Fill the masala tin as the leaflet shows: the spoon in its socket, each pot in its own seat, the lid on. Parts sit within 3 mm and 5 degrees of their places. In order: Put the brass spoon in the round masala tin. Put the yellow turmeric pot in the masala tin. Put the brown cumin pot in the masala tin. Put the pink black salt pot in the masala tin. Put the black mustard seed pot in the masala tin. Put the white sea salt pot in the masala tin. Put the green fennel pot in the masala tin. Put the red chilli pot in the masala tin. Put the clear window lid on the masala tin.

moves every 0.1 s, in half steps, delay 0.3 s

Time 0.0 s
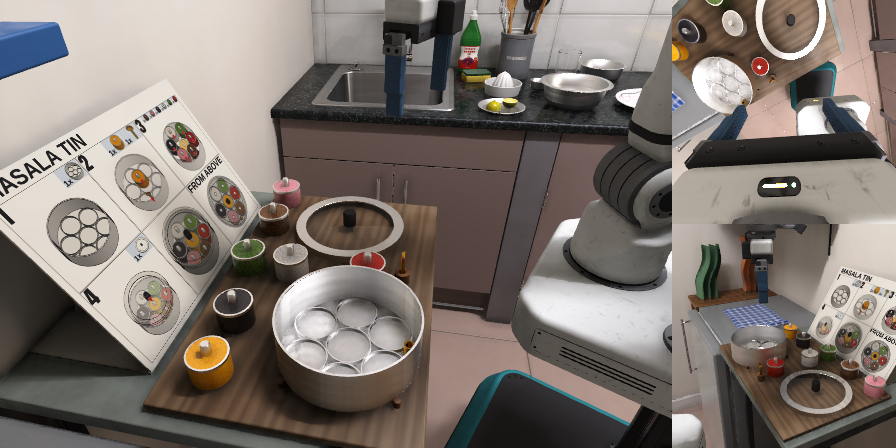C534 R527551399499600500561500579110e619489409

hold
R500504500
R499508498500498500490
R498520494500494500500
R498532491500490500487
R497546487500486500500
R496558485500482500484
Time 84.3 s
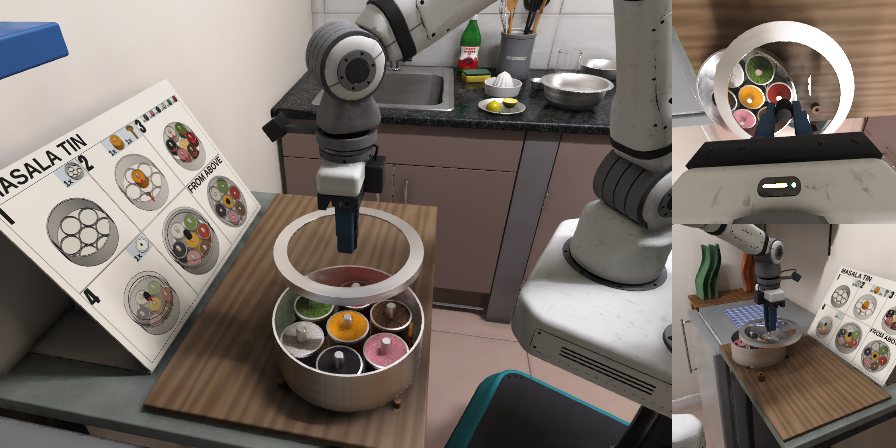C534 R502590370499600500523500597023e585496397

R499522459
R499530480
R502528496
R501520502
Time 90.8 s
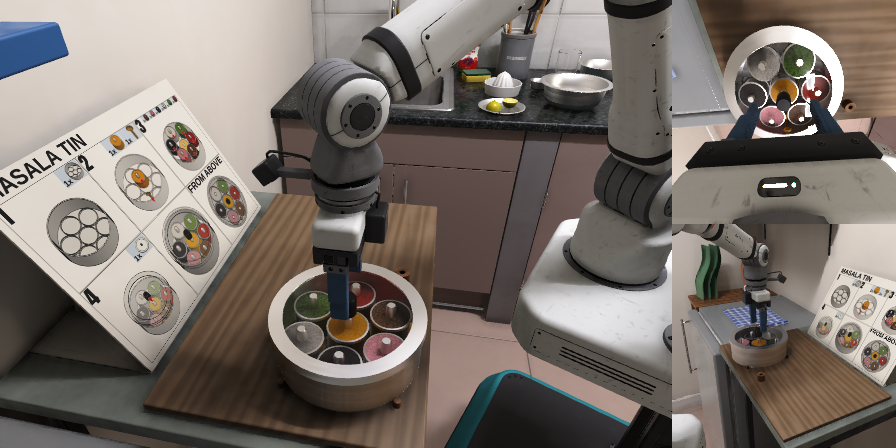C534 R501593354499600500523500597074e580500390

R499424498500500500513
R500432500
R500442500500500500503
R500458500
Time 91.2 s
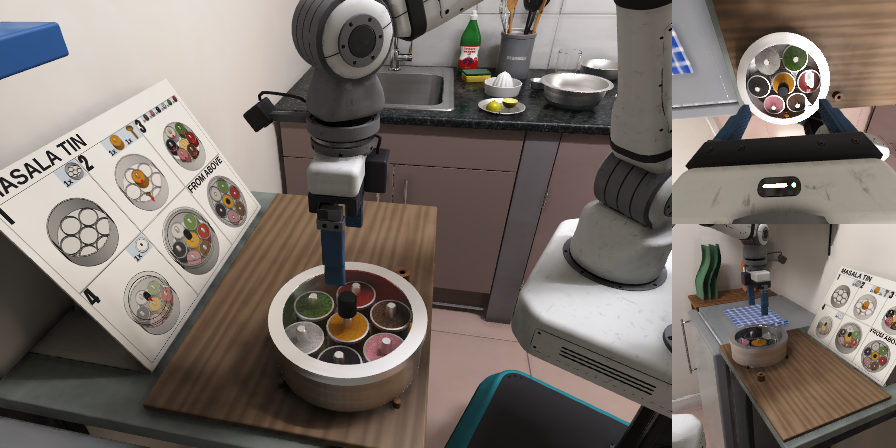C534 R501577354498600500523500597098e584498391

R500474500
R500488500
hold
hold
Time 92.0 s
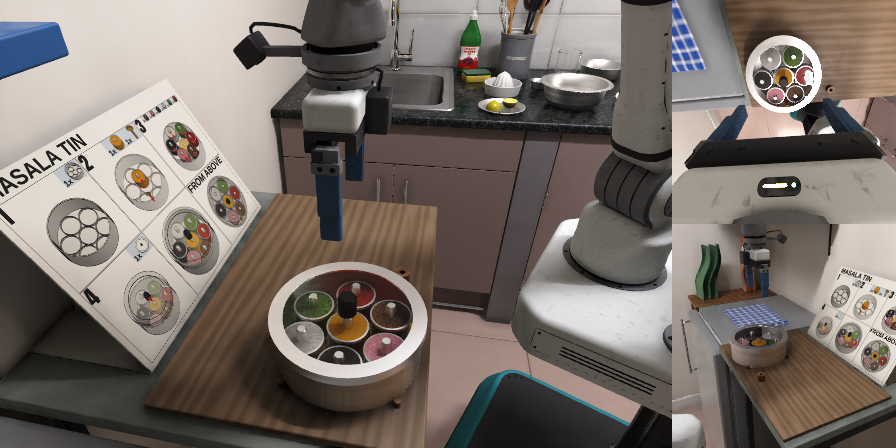C534 R501564354498600500523500597110e586497392

hold
hold
hold
hold
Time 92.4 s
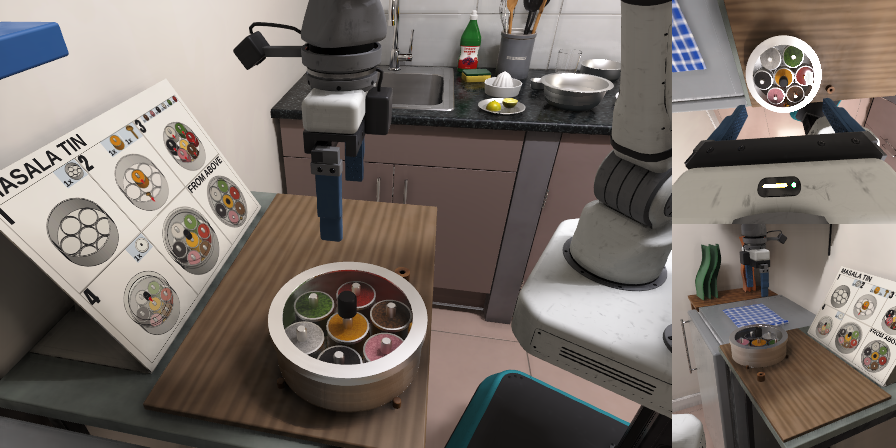C534 R501564354498600500523500597110e586497392

hold
hold
hold
hold
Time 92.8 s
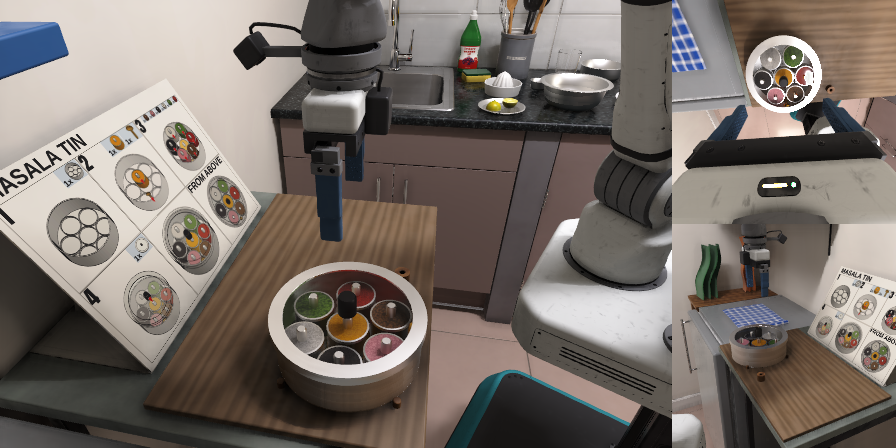C534 R501564354498600500523500597110e586497392

done
